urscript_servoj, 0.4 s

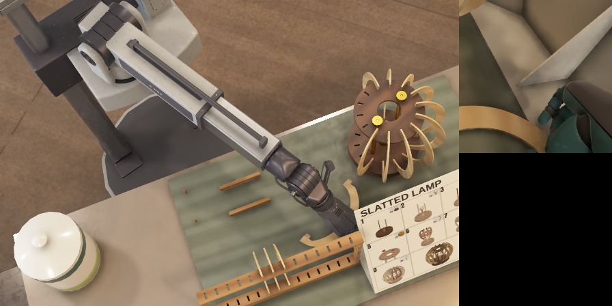R joints -16 82 175 2 -42 -3, 787 230 929, 6 2 -100, 95 30 6, 17, tips 17 23 104, 17 73 105, 6 37 87, -8 31 79, -18 33 70. Torso joints 709. Base. Camera 1174 -128 2714, -39 11 -91, 56 82 -14
servoj([-0.2762, 1.4362, 0.175, 0.0343, -0.7271, -0.0446])
rq_move(208)
set_thumb([0.017, 0.023, 0.104])
set_index([0.017, 0.073, 0.105])
set_middle([0.006, 0.037, 0.087])
set_ring([-0.008, 0.031, 0.079])
set_little([-0.018, 0.033, 0.070])
set_torso([0.709])
set_base([0.000, 0.000, 0.0000])

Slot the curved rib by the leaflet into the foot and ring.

servoj([-0.2768, 1.4352, 0.175, 0.0329, -0.7280, -0.0426])
rq_move(228)
set_thumb([0.018, 0.028, 0.104])
set_index([0.018, 0.067, 0.105])
